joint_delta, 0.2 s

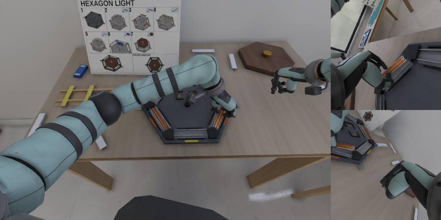R joints 61 71 -48 100 96 -66 28, 563 -256 103, 0 0 -100, 85 53 0, 0, tips 18 37 67, 14 40 105, 5 37 62. L joints 69 16 -50 78 101 -84 -23, 484 -99 38, 15 -3 -99, 29 96 1, 6, tips 15 -25 91, 15 -51 92, 6 -37 54. Torso joints 229. Base. Head 12 46. Camera 145 15 493, 57 15 -81, 21 -98 -3

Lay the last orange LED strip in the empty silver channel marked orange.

Rt501501500i500500500m500499500 L500501500502501499501494t501497499i501504498m500500500 B500500500
